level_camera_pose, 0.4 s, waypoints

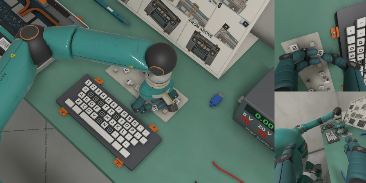R 227 879 166, -73 10 68, 67 31 67, 126, tips 0 -75 146, 12 74 147, -12 74 147. L 97 1080 544, 0 100 0, -88 0 -48, 6, tips 0 13 129, 12 -14 131, -12 -8 128. Base. Camera 1083, 4 88 48, 100 -5 0
R557720291427510568567531567126t500500500i500500500m500500500 L524770386500600500412500452006t500500500i500500500m500500500 B500500500

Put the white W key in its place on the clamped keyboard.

L524767386500600500412500452000t500494496i500509496m500502499
